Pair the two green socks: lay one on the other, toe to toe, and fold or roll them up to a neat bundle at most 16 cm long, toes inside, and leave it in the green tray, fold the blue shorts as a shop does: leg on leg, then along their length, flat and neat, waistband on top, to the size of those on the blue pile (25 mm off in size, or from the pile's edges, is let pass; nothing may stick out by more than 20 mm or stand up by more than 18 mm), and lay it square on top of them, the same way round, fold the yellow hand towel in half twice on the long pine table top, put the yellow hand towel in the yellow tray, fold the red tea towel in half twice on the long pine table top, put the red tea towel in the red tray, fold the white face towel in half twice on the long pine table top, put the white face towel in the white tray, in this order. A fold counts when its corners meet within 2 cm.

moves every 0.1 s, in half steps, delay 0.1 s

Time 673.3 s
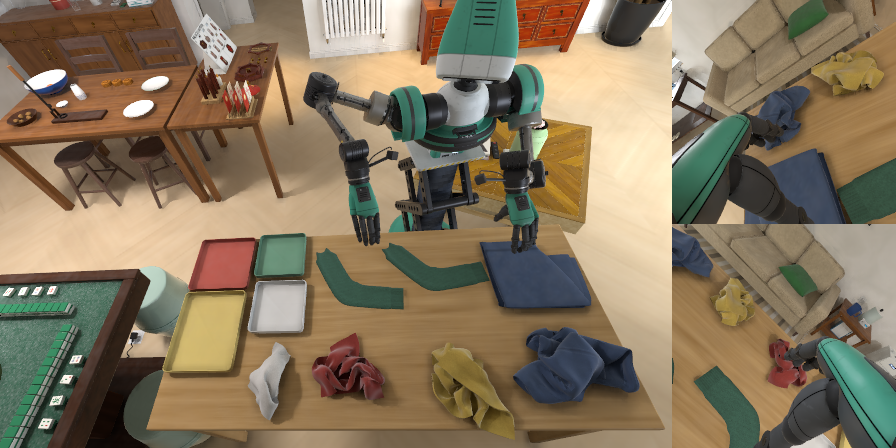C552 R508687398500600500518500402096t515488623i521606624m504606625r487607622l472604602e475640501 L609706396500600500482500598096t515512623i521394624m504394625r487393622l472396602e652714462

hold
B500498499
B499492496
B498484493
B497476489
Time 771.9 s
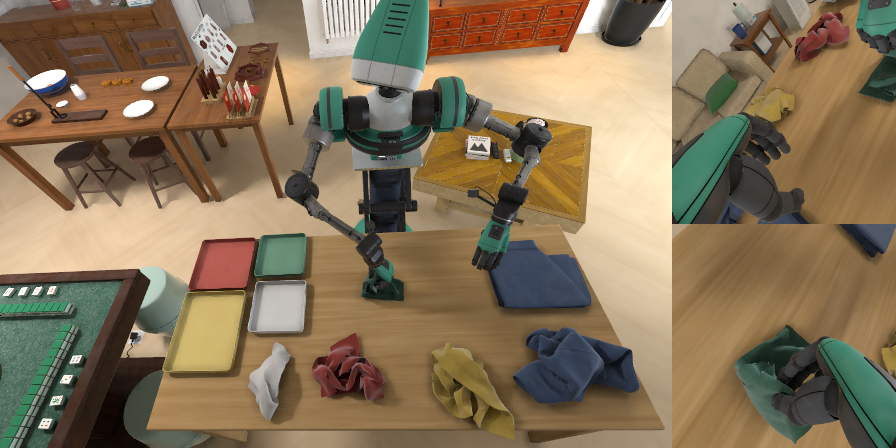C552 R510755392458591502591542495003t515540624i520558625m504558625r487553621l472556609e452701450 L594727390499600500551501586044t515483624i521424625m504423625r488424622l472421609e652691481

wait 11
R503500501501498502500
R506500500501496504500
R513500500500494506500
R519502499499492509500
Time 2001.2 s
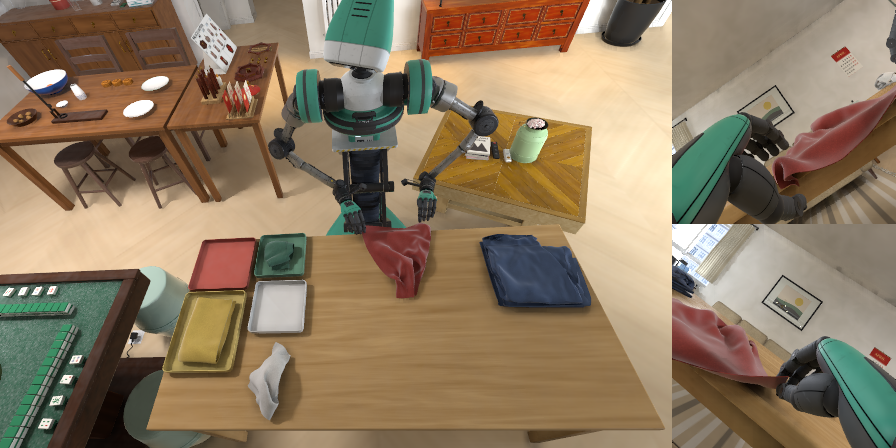C552 R502770455525567430522425437000t514553622i521565625m504565625r488563621l473565609e418730550 L566775469481554418512584552056t515489624i521418625m504417625r487417622l472415609e630705532

hold
L500500500
hold
L500500500
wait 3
L498500501
hold
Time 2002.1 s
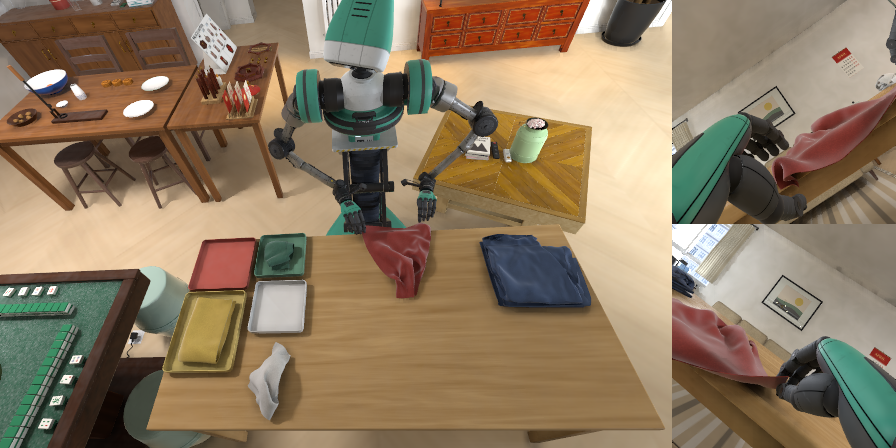C552 R502770455525567430522425437000t514553622i521565625m504565625r488563621l473565609e418730550 L565775469481553417511585552056t515489624i521418625m504417625r487417622l472415609e629705532

hold
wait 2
L499500498
hold
hold
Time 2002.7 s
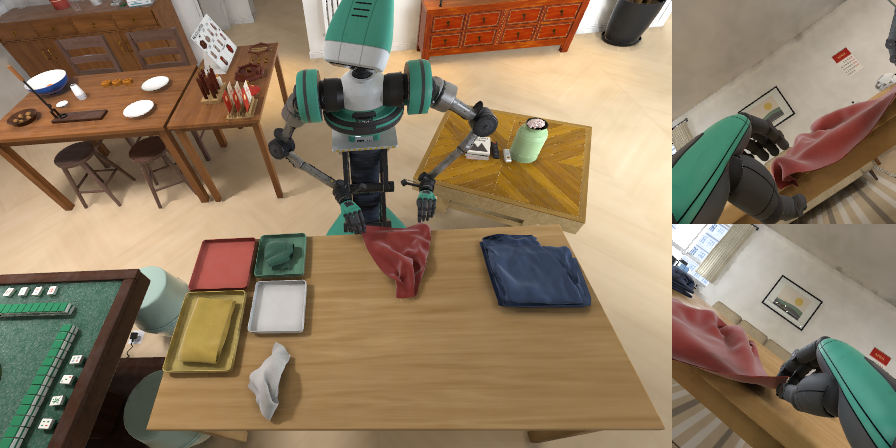C552 R502770455525567430522425437000t514553622i521565625m504565625r488563621l473565609e418730550 L565775469481553417511585552056t515489624i521418625m504417625r487417622l472415609e629705532

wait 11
L500500500498500501500
hold
L498500501
hold
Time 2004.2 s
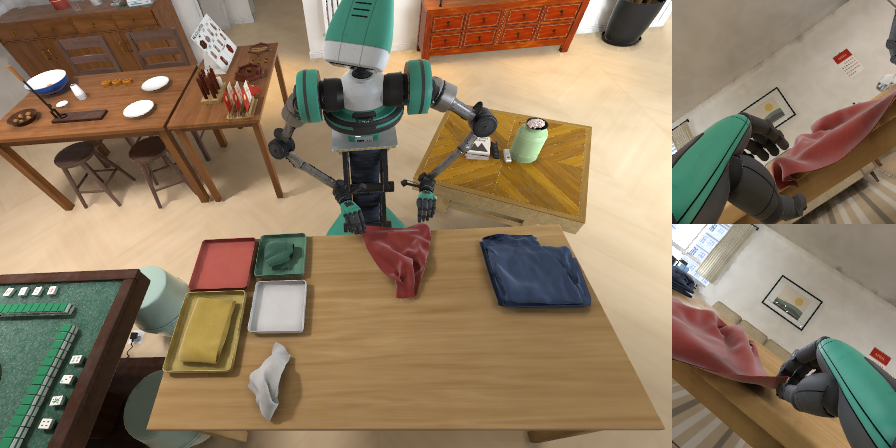C552 R502770455525567430522425437000t514553622i521565625m504565625r488563621l473565609e418730550 L565775469481552417511585551056t515489624i521418625m504417625r487417622l472415609e629706532

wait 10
L499500498
hold
hold
hold
hold
hold
hold
hold
L498500501
L498500501497500499500
